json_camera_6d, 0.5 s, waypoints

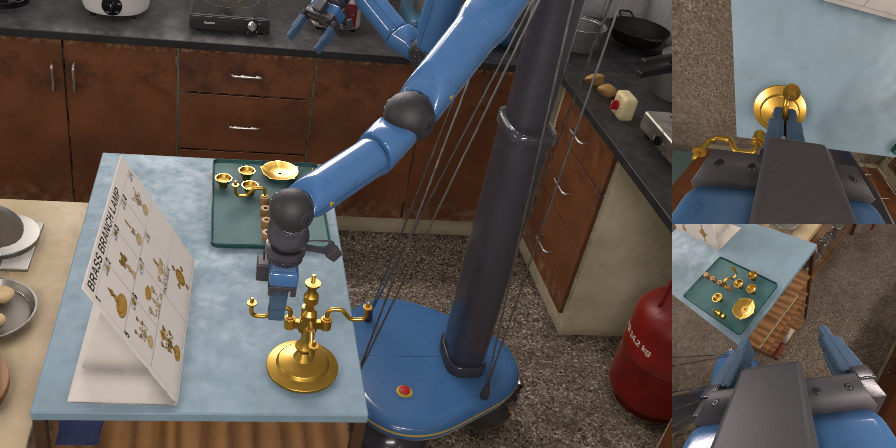R -85 -503 2242, -58 81 -11, -74 -45 50, 94. L -109 159 1490, -15 82 56, -8 -57 82, 8. Base. Camera 1126, 12 -82 -56
{"right": {"position": [-0.085, -0.503, 2.242], "rotation": [-0.357, -0.372, -0.857, -0.735, -0.454, 0.504], "gripper": 0.094}, "left": {"position": [-0.109, 0.159, 1.490], "rotation": [-0.985, -0.083, -0.151, -0.077, -0.572, 0.817], "gripper": 0.008}, "base": [0.000, 0.000, 0.000]}

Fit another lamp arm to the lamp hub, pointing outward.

{"right": {"position": [-0.085, -0.503, 2.242], "rotation": [-0.358, -0.372, -0.857, -0.735, -0.454, 0.504], "gripper": 0.094}, "left": {"position": [-0.110, 0.161, 1.493], "rotation": [-0.985, -0.084, -0.151, -0.076, -0.573, 0.816], "gripper": 0.030}, "base": [0.000, 0.000, 0.000]}
